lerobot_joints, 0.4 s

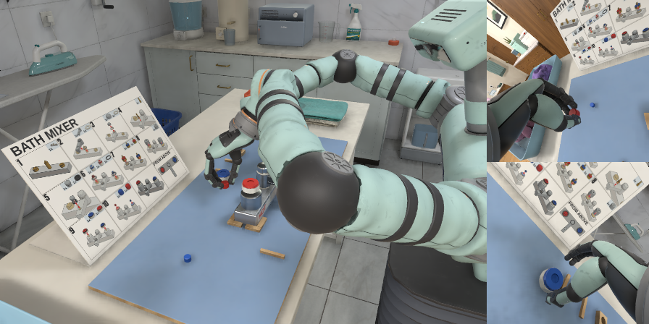R joints 119 38 -103 74 -119 62 -128, 691 -44 60, 0 0 -100, 100 4 0, 62, tips 13 2 105, 20 77 105, 6 77 105. L joints 122 72 -81 112 123 -126 147, 548 221 198, 0 0 -100, -77 -64 0, 10, tips 13 -28 105, 20 -50 105, 5 -50 105. Torso joints 134. Base. Camera 264 759 587, 36 -79 -50, -92 -40 -3
{"right_j1.pos": 119.2, "right_j2.pos": 38.3, "right_j3.pos": -102.9, "right_j4.pos": 74.1, "right_j5.pos": -118.8, "right_j6.pos": 62.4, "right_j7.pos": -127.8, "right_grip.pos": 77, "right_thumb_x.pos": 12.7, "right_thumb_y.pos": 2.2, "right_thumb_z.pos": 104.7, "right_index_x.pos": 19.8, "right_index_y.pos": 76.7, "right_index_z.pos": 105.2, "right_middle_x.pos": 5.5, "right_middle_y.pos": 76.7, "right_middle_z.pos": 105.5, "left_j1.pos": 121.9, "left_j2.pos": 72.0, "left_j3.pos": -80.8, "left_j4.pos": 111.8, "left_j5.pos": 123.3, "left_j6.pos": -126.3, "left_j7.pos": 146.6, "left_grip.pos": 12, "left_thumb_x.pos": 12.8, "left_thumb_y.pos": -27.6, "left_thumb_z.pos": 104.6, "left_index_x.pos": 20.3, "left_index_y.pos": -49.6, "left_index_z.pos": 105.4, "left_middle_x.pos": 4.6, "left_middle_y.pos": -49.7, "left_middle_z.pos": 105.0, "t1.pos": 133.8, "forward.pos": 0.0, "left.pos": 0.0, "turn_left.pos": 0.0}

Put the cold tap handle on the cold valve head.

{"right_j1.pos": 118.1, "right_j2.pos": 37.9, "right_j3.pos": -103.2, "right_j4.pos": 74.3, "right_j5.pos": -119.9, "right_j6.pos": 61.5, "right_j7.pos": -126.3, "right_grip.pos": 72, "right_thumb_x.pos": 12.7, "right_thumb_y.pos": 5.7, "right_thumb_z.pos": 104.7, "right_index_x.pos": 19.9, "right_index_y.pos": 74.2, "right_index_z.pos": 105.2, "right_middle_x.pos": 5.5, "right_middle_y.pos": 74.7, "right_middle_z.pos": 105.0, "left_j1.pos": 121.8, "left_j2.pos": 72.0, "left_j3.pos": -80.8, "left_j4.pos": 111.8, "left_j5.pos": 123.3, "left_j6.pos": -126.3, "left_j7.pos": 146.5, "left_grip.pos": 0, "left_thumb_x.pos": 13.2, "left_thumb_y.pos": -33.7, "left_thumb_z.pos": 102.7, "left_index_x.pos": 19.9, "left_index_y.pos": -47.6, "left_index_z.pos": 104.8, "left_middle_x.pos": 5.2, "left_middle_y.pos": -47.1, "left_middle_z.pos": 104.3, "t1.pos": 133.8, "forward.pos": 0.0, "left.pos": 0.0, "turn_left.pos": 0.0}
